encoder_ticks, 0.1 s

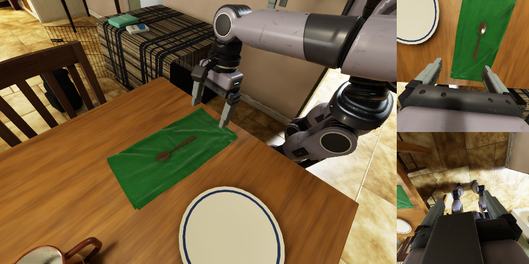R joints 103 6 -85 86 103 -97 81, 402 18 1059, 0 0 -100, 0 -100 0, 94. L joints 73 111 -81 112 -96 81 88, 258 581 940, 3 15 -99, 100 -9 1, 94. Torso joints 379. Camera 39 888 1278, 42 -51 -75, -73 -68 6
3223,2113,1077,3023,3218,947,2972,94,2884,3308,1125,3319,961,2964,3045,94,379

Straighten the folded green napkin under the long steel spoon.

3223,2114,1076,3023,3217,947,2972,94,2885,3315,1131,3328,966,2971,3045,94,379
